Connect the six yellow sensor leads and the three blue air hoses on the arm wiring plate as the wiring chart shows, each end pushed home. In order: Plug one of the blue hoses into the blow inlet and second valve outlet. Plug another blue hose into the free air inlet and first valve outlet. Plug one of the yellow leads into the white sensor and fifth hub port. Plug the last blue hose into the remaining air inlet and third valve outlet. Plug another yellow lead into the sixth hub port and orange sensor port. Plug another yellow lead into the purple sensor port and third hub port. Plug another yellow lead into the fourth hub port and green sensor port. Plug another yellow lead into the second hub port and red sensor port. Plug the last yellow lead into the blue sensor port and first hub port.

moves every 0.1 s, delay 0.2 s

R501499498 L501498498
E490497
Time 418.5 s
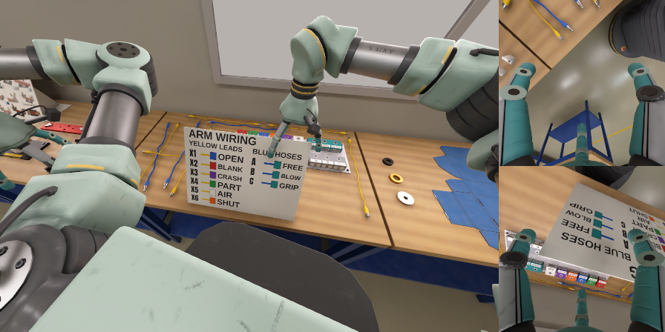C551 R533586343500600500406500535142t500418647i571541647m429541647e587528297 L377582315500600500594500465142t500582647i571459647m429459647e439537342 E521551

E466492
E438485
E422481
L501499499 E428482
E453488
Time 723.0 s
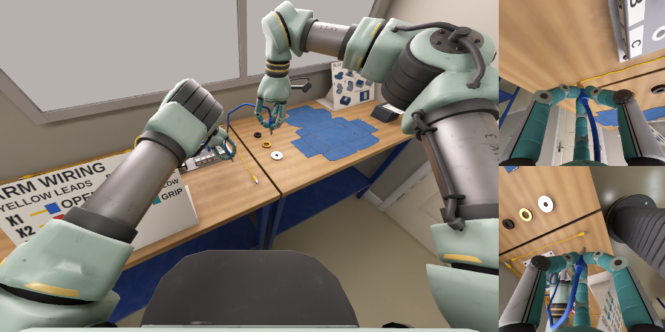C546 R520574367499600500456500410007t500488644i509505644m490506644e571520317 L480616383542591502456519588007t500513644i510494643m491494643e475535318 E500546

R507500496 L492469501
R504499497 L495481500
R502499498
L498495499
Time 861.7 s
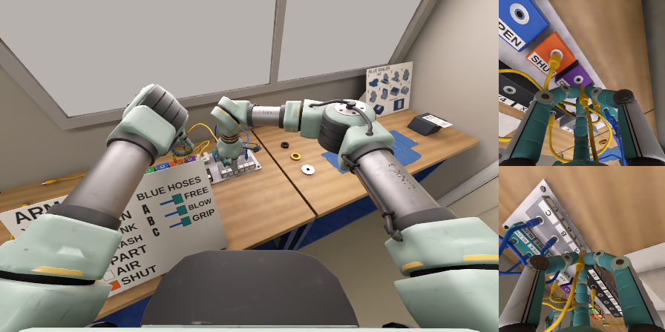C546 R484615363494598519438511423007t500487643i509506642m491505642e552549324 L432623390517597514467492594007t500513644i509495644m491494644e457542323 E500546

L502501497500500501500
L502504497500500502500
L502507497500500503500
L502508497500500503500
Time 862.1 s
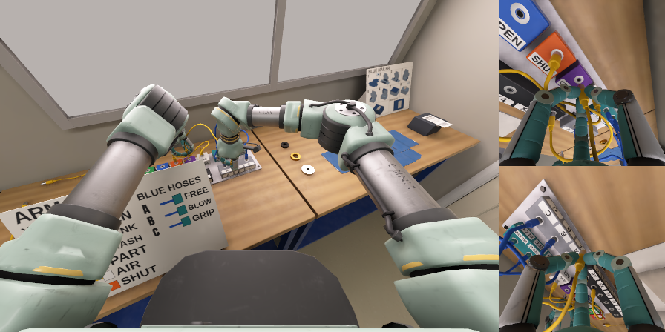C546 R485615363494598519438511423007t500487643i509506642m491505642e552549324 L432623390517598514467492594007t500513644i509495644m491494644e457542323 E500546

L502510497
L501510497
L501512498
L501512498
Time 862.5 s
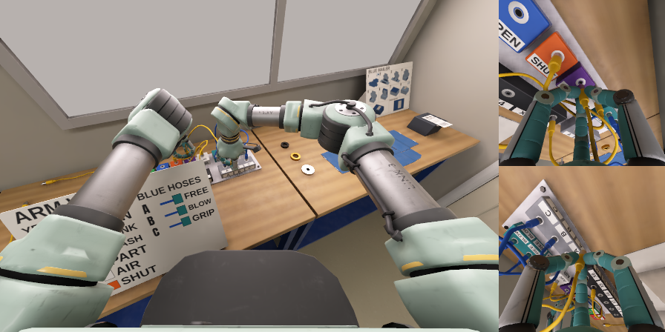C546 R484615364494598519438511423007t500487643i509506642m491505642e552549324 L432627389514598514468492594007t500513644i509495644m491494644e458544323 E500546

L501514497
L501515497
L501515497
L501513497
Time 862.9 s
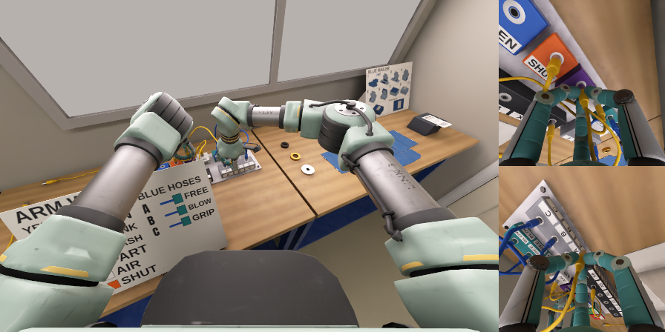C546 R484615364494598519438511423007t500487643i509506642m491505642e552549325 L432628390513598514468491594007t500513644i509495644m491494643e458546324 E500546

L501508498
R500499500 L501503497
L501500497
L501498497
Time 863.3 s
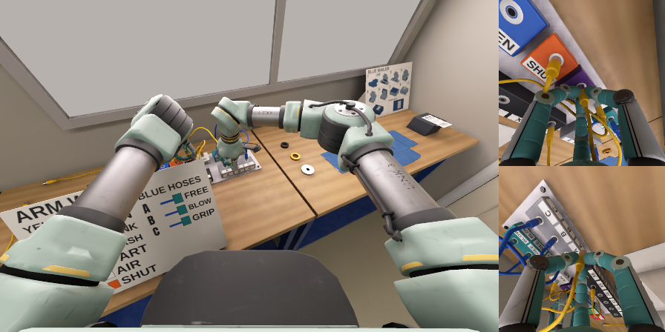C546 R484615364494598519438511423007t500487643i509506642m491505642e552549325 L432629390513598514468491594007t500513644i509495644m491494643e458546324 E500546

hold
L501498497
hold
hold
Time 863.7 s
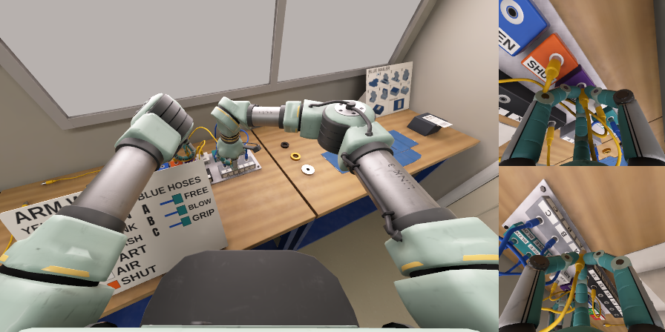C546 R484615364494598518438511423007t500487643i509506642m491505642e552549324 L432629389513598514467491594007t500513644i509495644m491494644e458546323 E500546

hold
hold
L501498497
hold
L501497497
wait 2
Lt500477485i472516475m527517476
Rt499526481 Lt500491494i487507490m512508490
Rt499526481 Lt500507501i506496501m493497501
Rt499526481 Lt500513502i514491503m486493503
Rt499526481 Lt500514503i516490503m484491504
Rt499526481 Lt500509502i515490503m484492504
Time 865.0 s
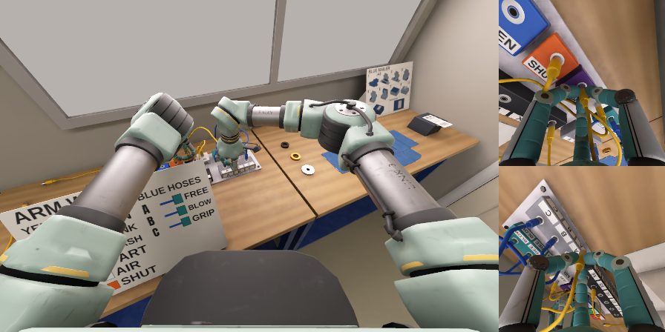C546 R485615363494598519438511423007t500487643i509506642m491505642e552549324 L432629389514598514468492594012t500517645i511494644m489493643e458545323 E500546

Rt499526481 L501500498500499500500t500502500i512492501m487494502
Rt499526481 Li509494501m489496502
Rt499526481 L501499498i508495501
Rt499526481 Li506496501
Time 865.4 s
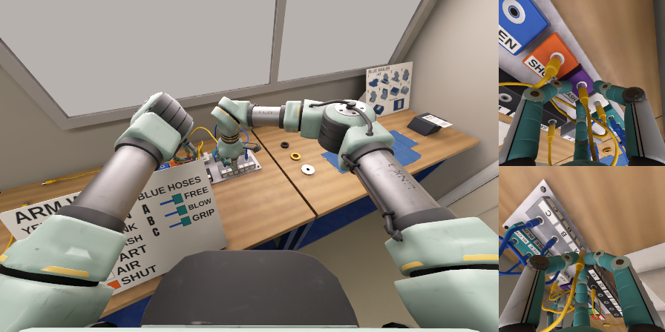C546 R485615364494598519438511423007t500487643i509506642m491505642e552549324 L432629389514598513467492594039t500527647i524486646m477485646e458546323 E500546

Rt499526482 Li505497501m494499501
Rt499526482 Li504498501m495500501
Rt499526481 Li503498501
Rt499526481m525483479 Li502499501m496501501
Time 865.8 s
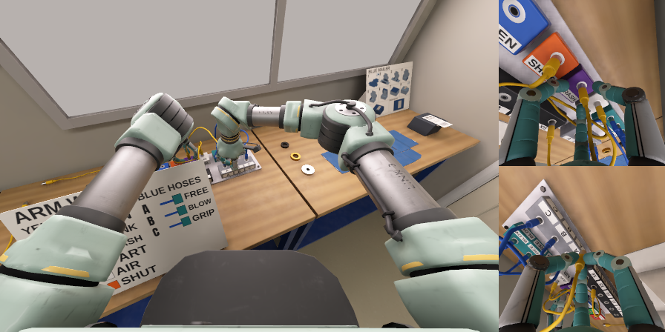C546 R484615364494598519438511423007t500487643i509506642m491505642e552549324 L433629389514598513467492594042t500527646i526485647m474485647e458546323 E500546

Rt499526481 L501495498i501499501
Rt499526482 L501490498m497501500
Rt499526482 L501479498i501499500m498501500
Rt499526482 L501468498501501500500i501500500
Rt499526482 L500454499i501500500m499501501
Rt499526482 L501443499i500501500m500501501
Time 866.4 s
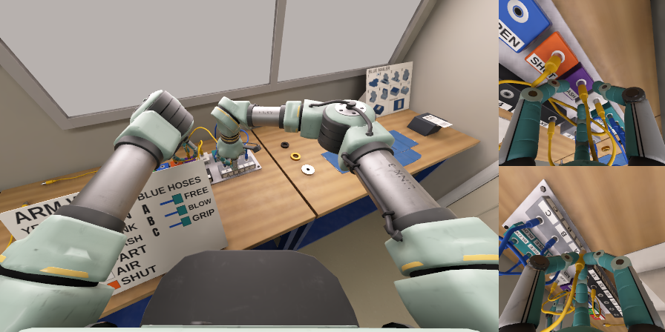C546 R485615364494598518438511423007t500487643i509506642m491505642e552549324 L433624389514598513467492594041t500527646i525485647m474486647e459543323 E500546

Rt499526482 L501437498
Rt499526482 L501436498i498501499m502500499
Rt499526482 L500443498m503500499
Rt499526482 L500454498
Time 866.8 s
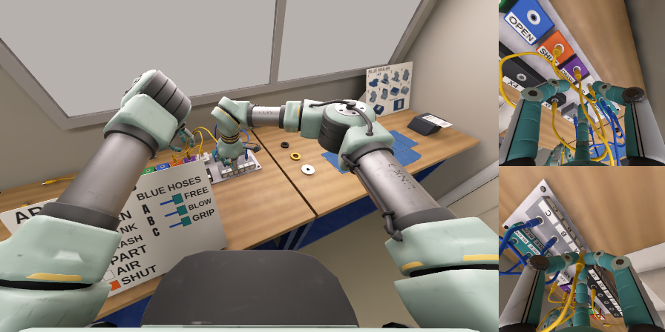C546 R484615364494598519438511423007t500487643i509506642m491505642e552549324 L433604389514598514468491594040t500527646i525486647m474487647e460532321 E500546

Rt499526482 L501469498i499501500
Rt499526482 L501482498
Rt499526482i477482479m525482479
Rt499526482
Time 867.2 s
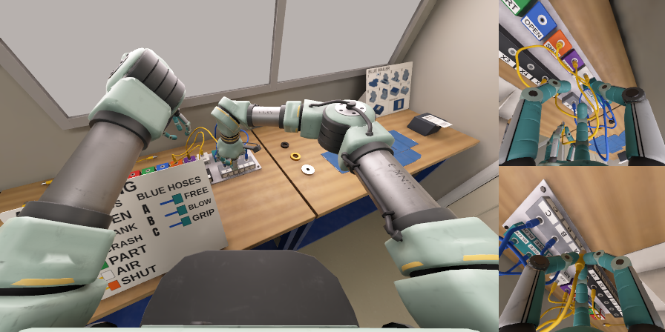C546 R485615364494598519438511423007t500487643i509506642m491505642e552549324 L433595389514598514468491594038t500527646i524486646m476487647e460527320 E500546

Rt499526481
Rt499526481
Rt499526481
R501496499t499526481 L501496498e494501502
R501491499t499526481e499496500 L501491498e493495502
R501482499t499526481m525482478e499487500 L501482498e493487502
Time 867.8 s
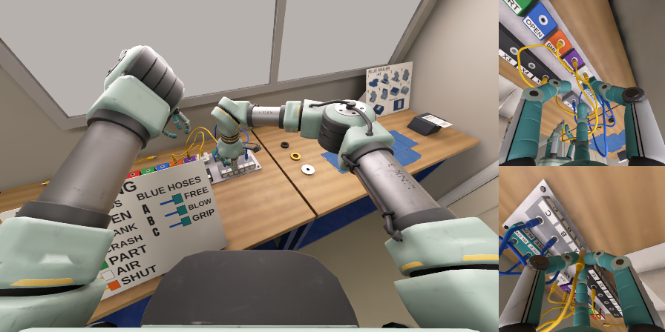C546 R484615364494598519438511423007t500487643i510505643m491505642e552549324 L433595389514598514468491594038t500527646i524487647m476487647e460526320 E500546

R501473498t499526481e499479500 L501473498e494481502
R501468498t499526481e499473500 L501467498e495477502
R501466498t499526481e499471500 L501466498e495476502
R501468499t499526481e498473500 L501468498e495476502
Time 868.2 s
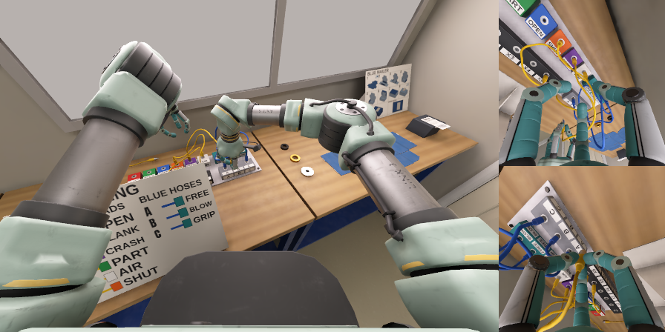C546 R485614363494598519438511423007t500487643i510505643m491505642e552548324 L433593389514598514468491594038t500527646i524487647m476487647e459525319 E500546

R501470499t499526481e498474500 L501470498e495478503
R500472499t499526482e498475500 L501472498e495479503
R500474498t499526482e498476500 L501473498e495480503
R500475498t499526482e498478500 L501475498e495481503
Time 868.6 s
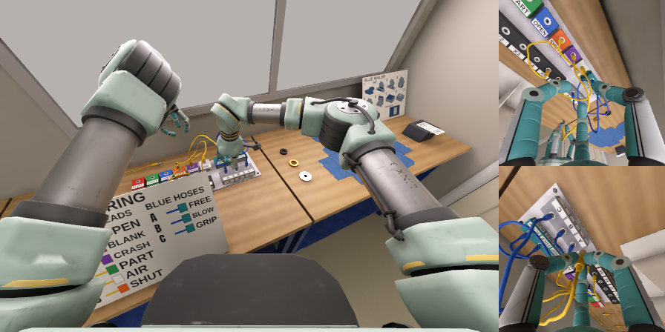C546 R485613364494598519438511423007t500487643i510505643m491505642e552549324 L432592389514598514468491594038t500527646i524487647m476487647e459526319 E500546

R501475498t499526482e499478500 L501475498e495481503
R501475498t499526482e499479500 L501475498e495481503
R501479499t499526482e499481500 L501479498e496483503
Rt499526482e498488500 Le496489504
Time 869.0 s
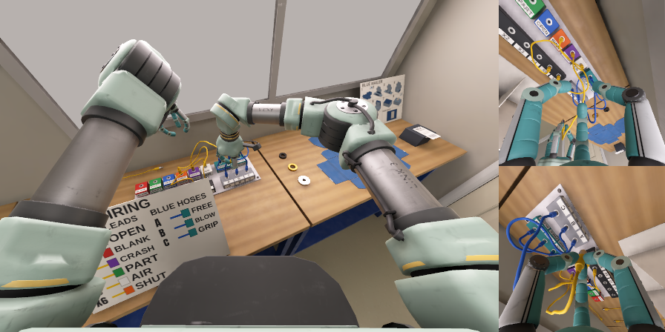C546 R484613363494598519438511423007t500487643i510505643m491505642e552547324 L433592389514598514468491594038t500527646i524487647m476487647e459525319 E500546

Rt499526482
Rt499526482
Rt499526482
Rt499526482
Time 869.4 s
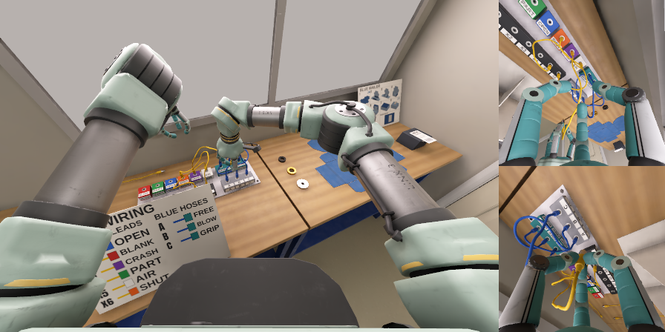C546 R484616364494598519438511423007t500487643i510505643m491505642e552550324 L433595389514598514468491594038t500527646i524487647m476487647e459526320 E500546

Rt499526482
R501497498t499526482
Rt499526482
R504500498499500501500t499526482 L505501497
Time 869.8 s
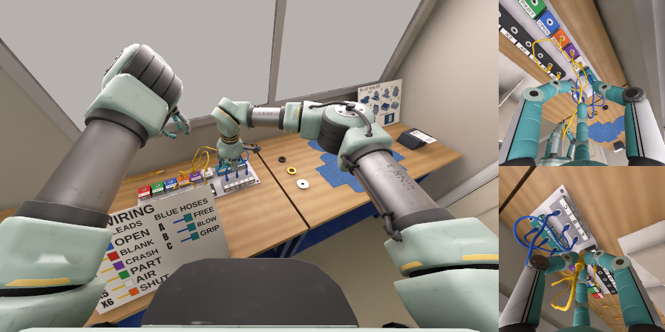C546 R484616363494598519438511423007t500487643i510505643m491505642e552549324 L433595389514598514468491594038t500527646i524487647m476487647e459526319 E500546

R507504498496500501500t499526482 L509506496
R513511498491500501500t499526482 L518514494500500499500
R519516498487501501500t499526482 L526522493500500498500
R523520498485501501500t499526482 L532526492500500497500
R523520497484500501500t499526482 L534528491
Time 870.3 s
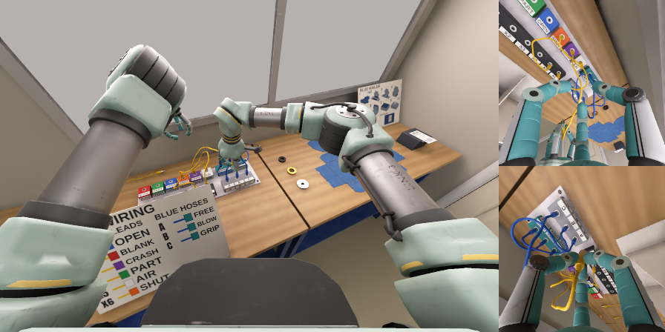C546 R487618363493599513438506422007t500487643i510505643m491505642e554552324 L436598389514598514468491594038t500527646i524487647m476487647e463527319 E500546

R520517497486500501500t499526482 L529524492
R515513497489500501500t499526482 L521518493500500499500
R509507498t499526482 L512510495
Rt499526482
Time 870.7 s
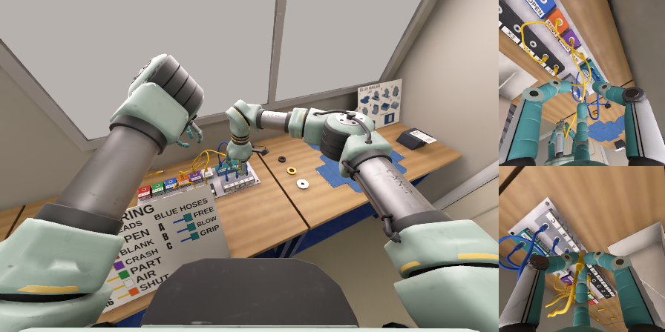C546 R493624362492600497437493422007t500487643i510505643m491505642e555556324 L445606387516598514468492594038t500527646i524487647m476487647e470530318 E500546

Rt499526482
R501499498t499526482
Rt499526482
Rt499526482
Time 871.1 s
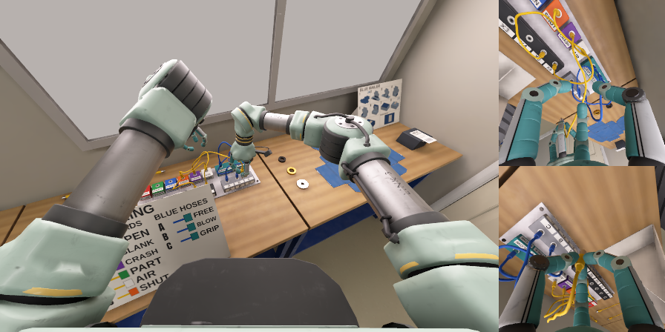C546 R494626362492599493437490423007t500487643i510505643m491505642e556557324 L447608386517598514468492594038t500527646i524487647m476487647e471531318 E500546

Rt499526482
Rt499526482
Rt499526482
Rt499526482
Rt499526482 L500498499
Rt499526482
Rt499526482m525481477
Rt499526482
Rt499526482
Rt499526482
Rt499526482 B500501504
Rt499526482 B500503514
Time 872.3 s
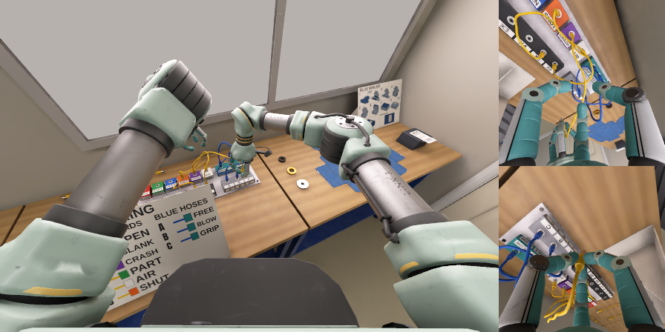C546 R495626362492599493437490423007t500487643i510505643m491505642e556557324 L447608386517598514468492594038t500527646i524487647m476487647e471531318 E500546

Rt499526482 B499505530
Rt499526482 B498507545
Rt499526482 B498510558
Rt499526482 B498512567
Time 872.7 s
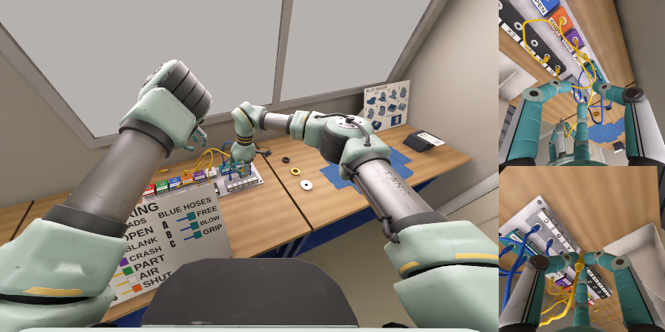C546 R494626362492599493437489423007t500487643i510505643m491505642e552557325 L447608386517598514468492594038t500527646i524487647m476487647e468531317 E500546

Rt499526482 B497513573
Rt499526482 B497513574
Rt499526482 B497512572
Rt499526482 B498511566
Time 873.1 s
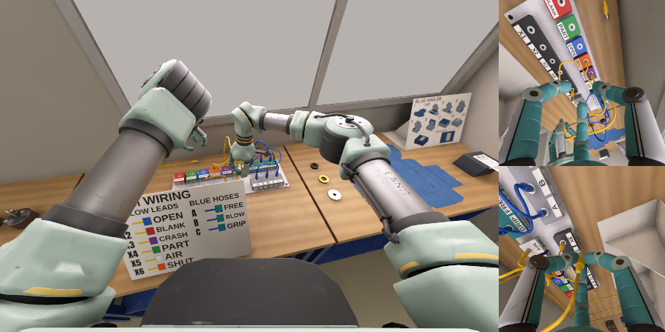C546 R494626362492599493437490423007t500487643i510505642m491505642e552557325 L447609386517598514468493594038t500527646i524487647m476487647e468531317 E500546

Rt499526482 B498510557
Rt499526482 B498508543
Rt499526482 B499505528
Rt499526482 B500502513
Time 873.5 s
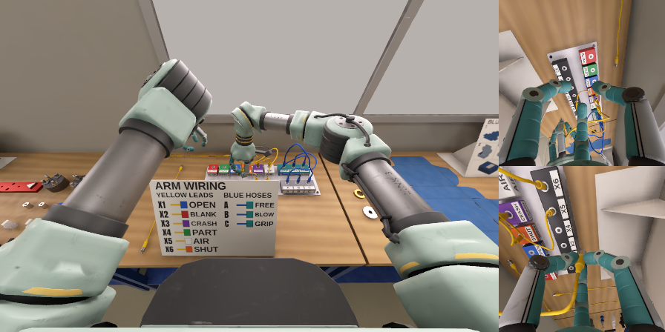C546 R495626362492599493437490423007t500487643i510505642m491505642e555557325 L447608386517598514468492594038t500527646i524487647m476487647e470531318 E500546

Rt499526482
Rt499526482
Rt499526482
Rt499526482
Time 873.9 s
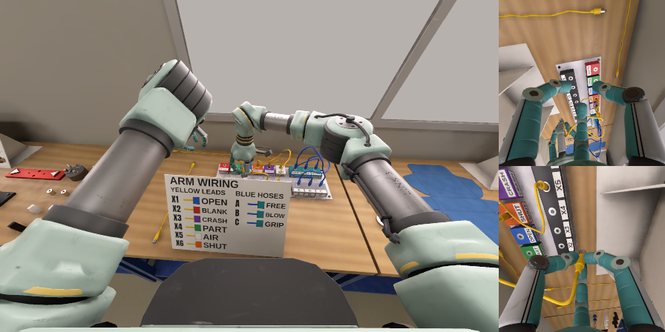C546 R495626362492599493437490423007t500487643i510505643m491505642e556557324 L448608386517598514468492594038t500527646i524487647m476487647e472531318 E500546

Rt499526482
Rt499526482
Rt499526482
Rt499526482
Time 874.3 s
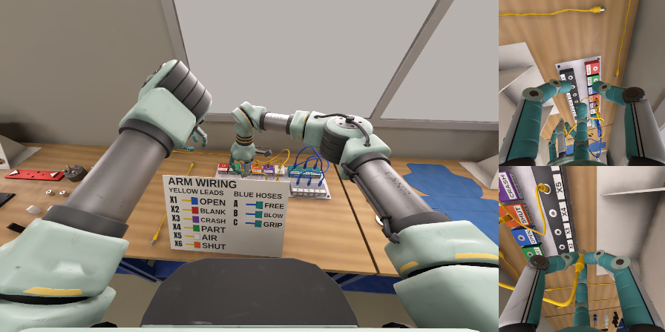C546 R495626362492599493437490423007t500487643i510505643m491505642e556557324 L447608386517598514468492594038t500527646i524487647m476487647e471531318 E500546

Rt499526482
Rt499526482
Rt499526482
Rt499526482
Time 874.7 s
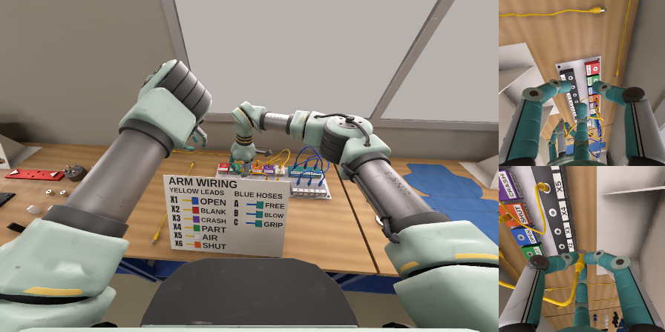C546 R494626362492599493437490423007t500487643i510505643m491505642e556557324 L447608386517598514468492594038t500527646i524487647m476487647e471531318 E500546

Rt499526482
R501502498t499526482
R501507498t499526482
R502517498t499526482
R503527499t499526482
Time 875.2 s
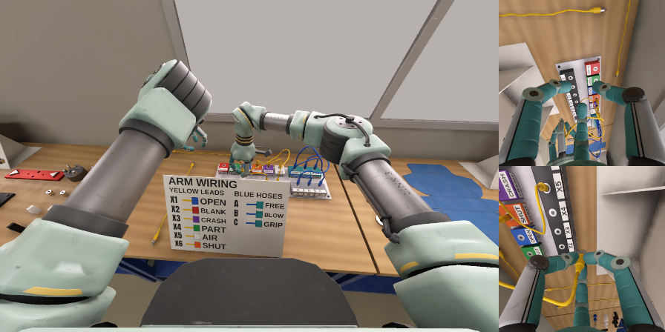C546 R495627362492599493437490423007t500487643i510505642m491505642e556557324 L447608386517598514468492594038t500527646i524487647m476487647e471531318 E500546

R503536502502500499500t499526482
R503540507504500499500t499526482
R503537513508500499500t499526482
R503532520512500499500t499526482
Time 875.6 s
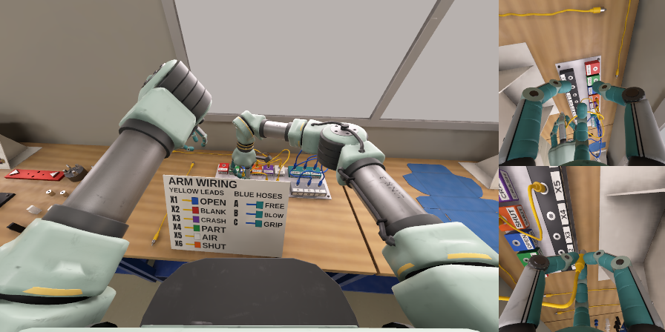C546 R495637363493600494437491423007t500487643i510505643m491505642e554564323 L447608386517598514468492594038t500527646i524487647m476487647e471531318 E500546

R503526525515500499500t499526482
R503521526516500499500t499526482
R502516523514500499500t499525482
R502511518511500500500t499525482
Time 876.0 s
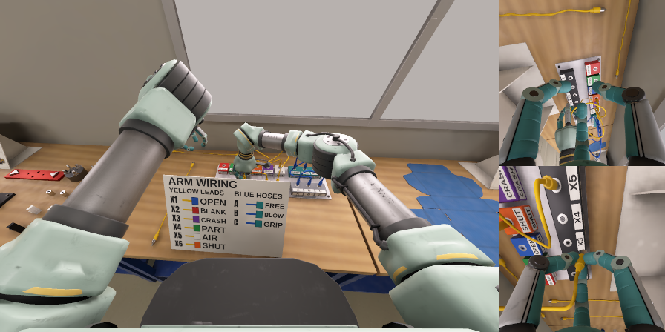C546 R496646371494600508437502422007t500487643i510505643m491505642e553569323 L447608386517598514468492594038t500527646i524487647m476487647e471531318 E500546

R501507512507500500500t499526482
R501503505504500500500t499526482
Rt499526482
Rt499526482
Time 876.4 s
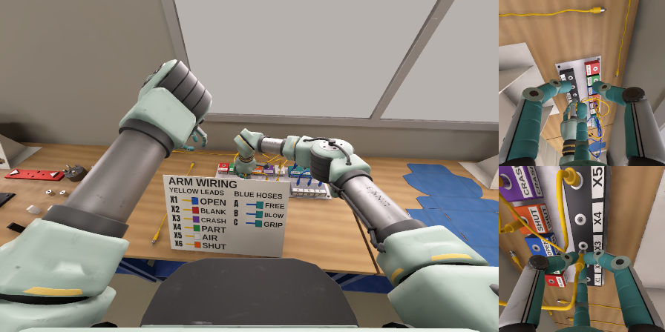C546 R496650376494598517437510423007t500486643i510505642m491505642e552572322 L447608386517598514468492594038t500527646i524487647m476487647e471531318 E500546

Rt499526482
Rt499526482
Rt499526482
R501500499t499526482
R501502499t499526482i477483480
R501505499500500501500t499526482
R500506498t499526482
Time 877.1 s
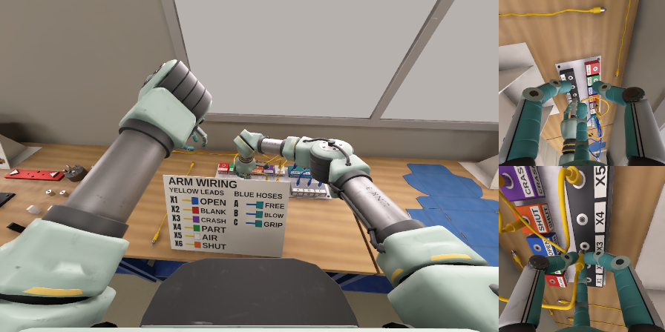C546 R496650377494598518437510423007t500486643i510505642m491505642e552572322 L447608386517598514468492594038t500527646i524487647m476487647e471531318 E500546

R500508498t499526482
R501509498t499526482
R501511498t500525484i472484475m528484475
R501511498
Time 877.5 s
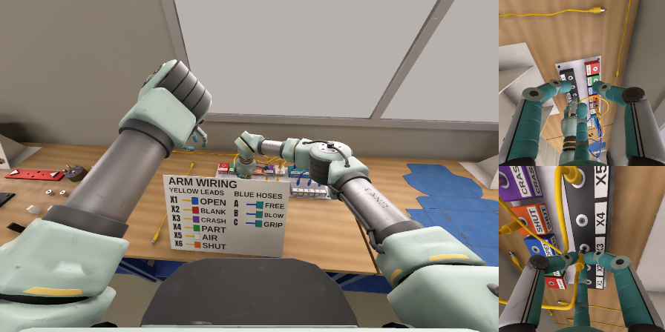C546 R496652377493598518437510423007t500486643i510505643m491505642e552574321 L447608386517598514468492594038t500527646i524487647m476487647e471531318 E500546

R501512499
R501513499
R501513499
hold
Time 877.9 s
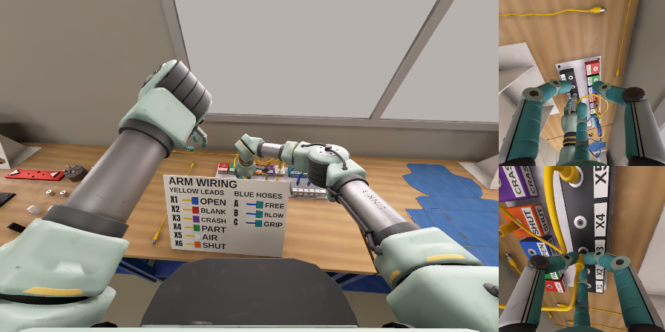C546 R496655377493598518437510423007t500487643i509506642m491505642e551576322 L447608387517598514468492594038t500527646i524487647m476487647e471531319 E500546

R501506499
R501502499
R501499499
R501497499
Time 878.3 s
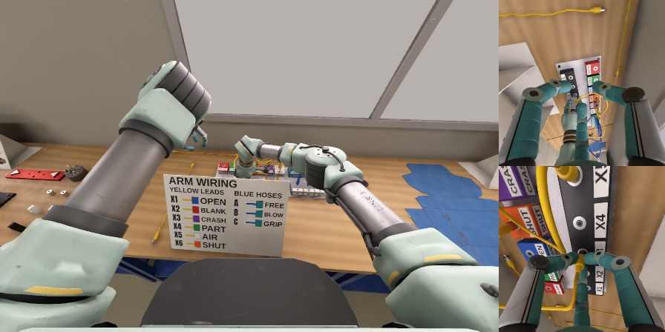C546 R496656377493598518437510423007t500487643i509506642m491505642e550576322 L447608387517598514468492594038t500527646i524487647m476487647e471531320 E500546

R501496498
hold
R501496498
hold
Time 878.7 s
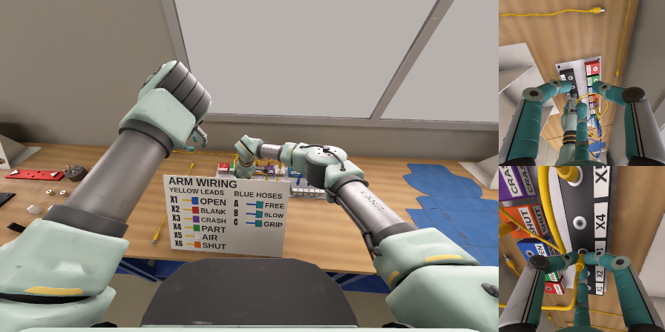C546 R496656376493598517437509423007t500487643i509506642m492505642e551576321 L447608387517598514468493594038t500527646i524487647m476487647e471531319 E500546

hold
Rt500522486i475485479m525485479
Rt500509495i489493492m511493492
Rt500493502i507504502m492504502
Rt500487503i514508504m485508504
Rt500486503i515508504m484509504
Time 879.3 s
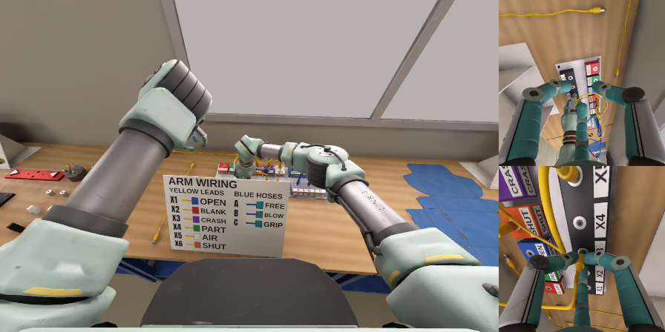C546 R496655376493598517437509423010t500485644i511507643m490506643e551576321 L447608386517598514468492594038t500527646i524487647m476487647e471531318 E500546

Rt500491502i510506503m489506503
R501499498t500497501i504502501m496502501
hold
Rt500501500i499499500m501500500
